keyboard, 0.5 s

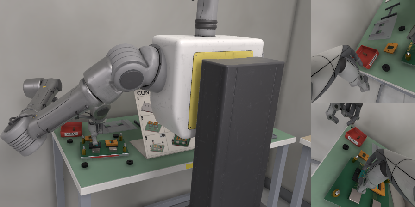R -247 549 1165, 0 100 0, -23 0 97, 14, tips 16 30 122, 18 71 124, 7 48 70, -11 45 62. L -434 512 1241, 1 100 0, -24 0 -97, 21, tips 15 -25 122, 17 -77 124, 7 -47 80, -11 -43 71. Base. Camera 589, 1 30 96, 100 -4 0

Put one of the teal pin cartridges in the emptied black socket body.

R> a1 f5 w1 x14 L> x1
